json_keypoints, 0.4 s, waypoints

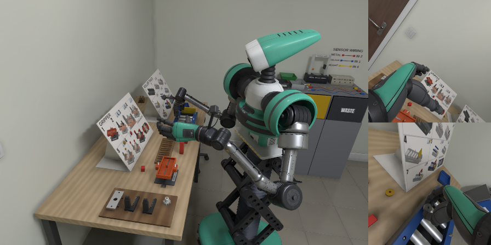R 282 -543 923, -1 1 -100, -16 -99 0, 18, tips 16 31 124, 23 63 125, 6 64 125, -10 43 56, -22 42 51. L 460 77 1226, 9 -99 -10, -100 -9 -2, 96, tips 15 12 123, 21 -106 124, 4 -106 125, -13 -107 122, -28 -104 102. Base. Camera 683 946 1686, -26 -85 -47, -96 28 3
{"right": {"points": [282.7, -544.2, 1043.0, 284.9, -524.7, 923.1, 278.8, -562.2, 922.9], "thumb": [16.5, 30.6, 124.0], "index": [23.5, 63.3, 124.8], "middle": [6.5, 63.8, 124.6], "ring": [-10.1, 43.3, 55.7], "little": [-21.9, 41.8, 51.1]}, "left": {"points": [449.6, 196.1, 1238.5, 402.6, 72.2, 1224.5, 518.1, 82.3, 1227.3], "thumb": [15.0, 12.0, 123.1], "index": [21.1, -105.6, 124.2], "middle": [4.0, -106.2, 125.3], "ring": [-12.6, -106.9, 121.5], "little": [-28.1, -104.4, 102.2]}, "base": [0.0, 0.0, 0.000]}

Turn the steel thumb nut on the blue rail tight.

{"right": {"points": [282.8, -544.8, 1043.6, 271.3, -524.4, 923.8, 293.0, -563.0, 923.3], "thumb": [16.5, 27.0, 124.1], "index": [23.4, 67.2, 124.7], "middle": [6.1, 66.7, 124.8], "ring": [-10.2, 43.6, 55.5], "little": [-21.2, 41.0, 51.7]}, "left": {"points": [449.7, 196.5, 1238.4, 402.6, 72.6, 1224.5, 518.2, 82.7, 1227.3]}, "base": [-0.1, 0.0, 0.000]}
